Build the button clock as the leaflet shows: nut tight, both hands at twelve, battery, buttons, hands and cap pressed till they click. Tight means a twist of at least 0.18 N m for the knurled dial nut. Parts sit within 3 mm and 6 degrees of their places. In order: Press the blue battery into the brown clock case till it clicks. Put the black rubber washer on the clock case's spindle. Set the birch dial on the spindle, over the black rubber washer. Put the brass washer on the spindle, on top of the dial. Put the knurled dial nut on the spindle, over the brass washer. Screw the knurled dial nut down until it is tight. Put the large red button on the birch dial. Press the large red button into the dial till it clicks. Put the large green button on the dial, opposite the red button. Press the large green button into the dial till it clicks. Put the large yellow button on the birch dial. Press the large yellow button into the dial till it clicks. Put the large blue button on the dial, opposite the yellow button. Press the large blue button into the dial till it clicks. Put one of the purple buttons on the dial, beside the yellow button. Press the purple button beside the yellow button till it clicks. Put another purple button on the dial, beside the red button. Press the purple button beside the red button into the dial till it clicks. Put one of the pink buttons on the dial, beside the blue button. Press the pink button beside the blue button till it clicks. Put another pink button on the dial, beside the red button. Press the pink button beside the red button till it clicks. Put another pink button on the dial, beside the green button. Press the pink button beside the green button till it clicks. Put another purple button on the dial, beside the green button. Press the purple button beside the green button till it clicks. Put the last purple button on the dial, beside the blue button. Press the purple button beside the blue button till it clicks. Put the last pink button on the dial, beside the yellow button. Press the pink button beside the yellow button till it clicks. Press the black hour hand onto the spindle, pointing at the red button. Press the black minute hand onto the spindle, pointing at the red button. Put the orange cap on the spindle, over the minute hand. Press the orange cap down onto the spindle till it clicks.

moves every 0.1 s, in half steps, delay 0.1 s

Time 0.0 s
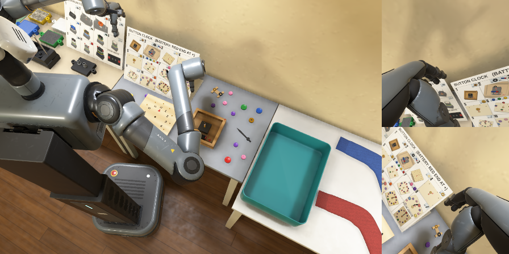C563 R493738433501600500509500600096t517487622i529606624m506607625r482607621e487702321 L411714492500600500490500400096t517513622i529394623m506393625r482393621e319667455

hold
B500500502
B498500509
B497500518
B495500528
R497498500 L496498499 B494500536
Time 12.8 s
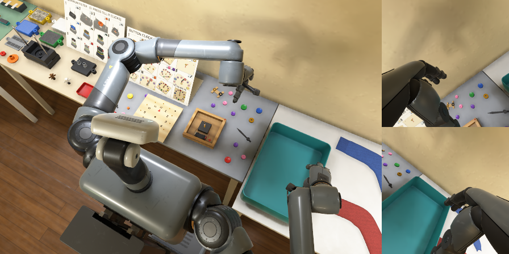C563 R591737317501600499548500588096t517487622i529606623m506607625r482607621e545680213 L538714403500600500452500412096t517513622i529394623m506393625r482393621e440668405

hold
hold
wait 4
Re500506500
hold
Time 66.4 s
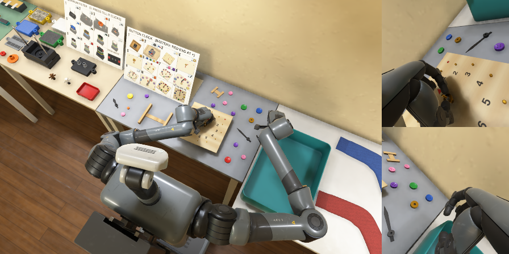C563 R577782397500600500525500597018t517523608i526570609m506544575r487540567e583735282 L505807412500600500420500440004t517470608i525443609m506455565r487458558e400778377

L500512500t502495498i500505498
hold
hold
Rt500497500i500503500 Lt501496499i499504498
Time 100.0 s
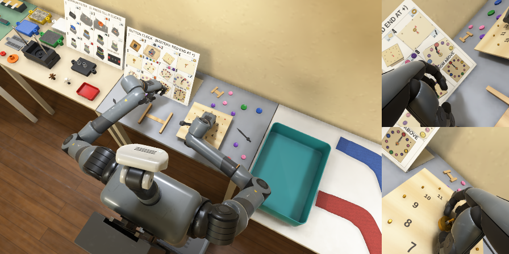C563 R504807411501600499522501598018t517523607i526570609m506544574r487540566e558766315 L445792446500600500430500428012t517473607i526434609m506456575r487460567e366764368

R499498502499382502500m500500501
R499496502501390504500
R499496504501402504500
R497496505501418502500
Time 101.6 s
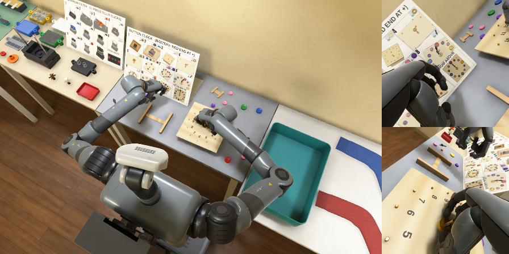C563 R503807412500600500420500560014t518524608i526564608m506544574r487540566e567747321 L445792446500600500430500428012t517473607i526434609m506456575r487460567e366764368

Rt502518493i499486492m500500497r500500497
R500500500500512500500t503519493i499484492m500500497r500500497
R502500499499546498500t503518493i499485492m500500497r500500497
R502500499499578498500t503517494i499485493m500500497r500500497
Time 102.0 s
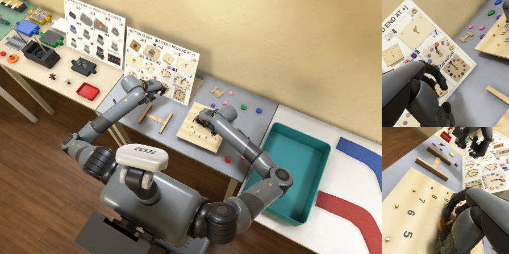C563 R503807412500600500422500563012t516526607i526564608m506544571r487540563e567747321 L445792446500600500430500428012t517473607i526434609m506456575r487460567e366764368

R501502498500596500500t503515494i499486493m500500497r500500497
R501504498502604499500t503514494i499487493m500500497
R503504497502610499500t504513495i499488494m500500497r500501497
R503504497502616499500t504512495m500500497
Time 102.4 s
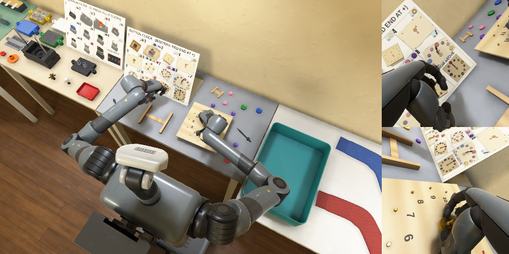C563 R504807412500600500488500599011t516527608i526564609m506544567r487540559e561762315 L445792446500600500430500428012t517473607i526434609m506456575r487460567e366764368

R503504495499618498500t503511496i499489495m500501498e420552534
R501504496499618498500m500501498r500501499
R501504496499618498500
R500504494501618498500t503510496r500502499e389522550
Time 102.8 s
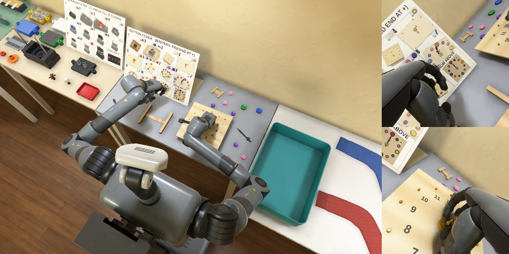C563 R504807411499600500561500579012t517527608i526564609m506545564r487541557e548770320 L444792446500600500430500428012t517473607i526434609m506456575r487460567e366764368

R498504494499586498500i499490495
R499504496499540498500
hold
hold
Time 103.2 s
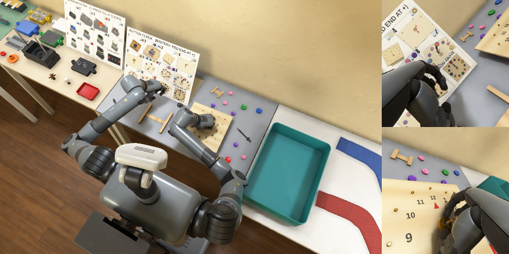C563 R504807410500600501596500530012t517527607i526565609m506545563r486543556e531773328 L444792446500600500430500428012t517473607i526434609m506456575r487460567e366764368

Rt502509497
Rt501504499i500495498
R501502498498500501500t499500500i500499500
Rt500499500i500501500
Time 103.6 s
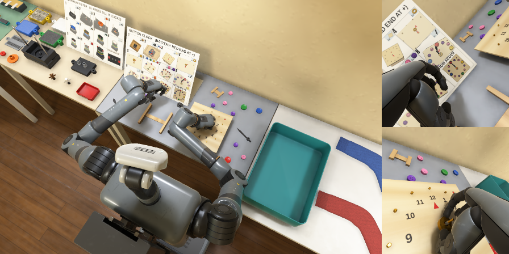C563 R504807410500600501595500530012t518527607i526565609m506545563r486543556e531773328 L444792446500600500430500428012t517473607i526434609m506456575r487460567e366764368

Rt500498500i500502500
Rt500497500i500503500
R501502498t500496501i500503500
Rt500497500i500503500
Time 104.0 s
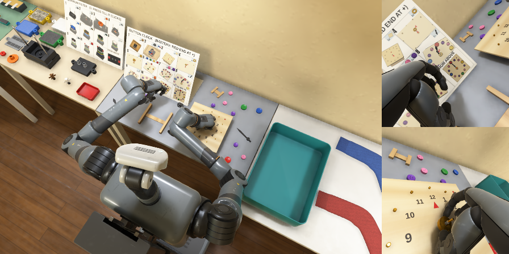C563 R504807410500600500596500530016t517524608i526568609m506545563r486543556e531773328 L445792446500600500430500428012t517473607i526434609m506456575r487460567e366764368

Rt500499500m500499503r500499503
R501500502500474500500m500499507r500498506
R501500504500432500500m500498507r500497506
R503500503498406501500m500500507r500498507e593484461
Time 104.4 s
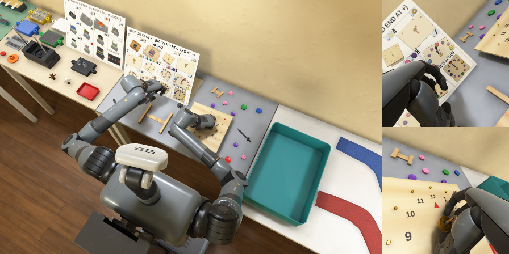C563 R504807410500600500590500543019t517522608i526570609m506544568r487542560e537773325 L444792446500600500430500428012t517473607i526434609m506456575r487460567e366764368

R502500501498398501500m500500505
R501500502499396502500m500501504r500500504
R499498502499398502500e583458462
R499498504501398502500
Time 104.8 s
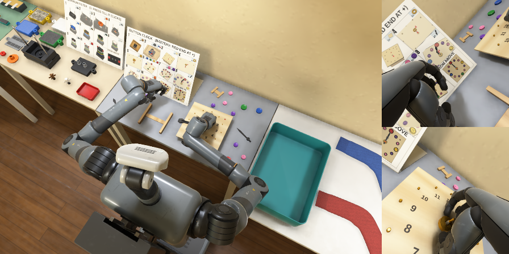C563 R504807411500600499536500593018t517522608i526570609m506544574r487540566e556766317 L445792446500600500430500428012t517473607i526434609m506456575r487460567e366764368

R499498504501398502500
R499498504499398502500
R497498503499398502500
R497498505499402502500
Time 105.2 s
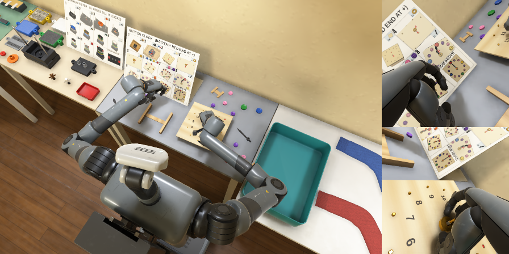C563 R504807412501600499460501592019t517522608i526570609m506544575r487540567e567753317 L445792446500600500430500428012t517473607i526434609m506456575r487460567e366764368

R499498504499406502500
R499496502501424502500
R496496501501462504500
hold
